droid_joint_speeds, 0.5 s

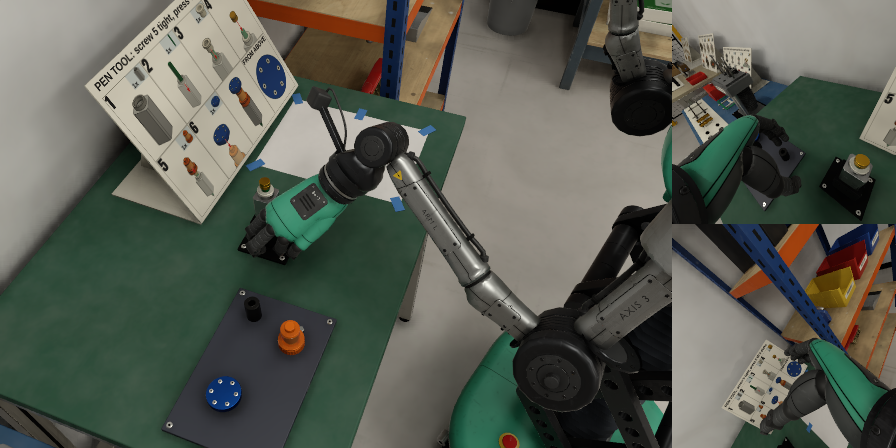R joints 31 -13 -18 130 -10 -93 92, 507 -31 448, 61 74 -29, 70 -67 -24, 96, tips 15 -12 123, 21 106 124, 4 106 125, -13 107 122, -28 104 102. L joints 11 26 -1 112 -8 -94 84, 499 387 158, 37 -7 -93, -24 -97 -2, 56, tips 15 -11 124, 23 -82 125, 6 -82 126, -10 -40 66, -22 -39 60. Torso joints 346. Base. Camera 108 764 841, 38 -50 -78, -79 -61 0

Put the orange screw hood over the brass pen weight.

[0.00, 0.00, 0.00, 0.00, 0.00, 0.00, 0.00, 0.00, 0.000, 0.000, 0.000, 0.000, 0.000, 0.000, 0.000, 0.000, 0.000, 0.000, 0.000, 0.000, 0.000, 0.000, 0.000, -0.23, 0.23, 0.12, -0.16, 0.20, -0.06, -0.44, 0.55, 0.000, -0.010, -0.001, 0.000, 0.008, -0.001, 0.000, 0.010, -0.002, 0.000, 0.001, -0.003, 0.001, 0.000, -0.002, 0.001, 0.000, 0.000, 0.000]
